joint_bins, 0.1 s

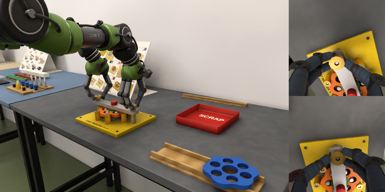R joints -15 12 74 -11 -52 -161, 578 -105 937, -8 0 -100, -100 0 8, 20, tips 0 -19 144, 12 17 146, -12 19 146. L joints -13 13 73 10 -51 162, 577 92 934, -7 4 -100, 89 -46 -8, 20, tips 0 21 145, 12 -16 146, -12 -17 146. Torso joints 843. Base. Camera 16 -675 1202, 71 65 -29, 67 -75 -4

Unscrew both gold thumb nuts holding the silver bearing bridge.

127 129 127 119 125 145 40 128 124 129 128 131 129 128 131 129 130 129 127 139 125 109 42 128 131 129 128 125 129 128 125 129 128 128 128 128
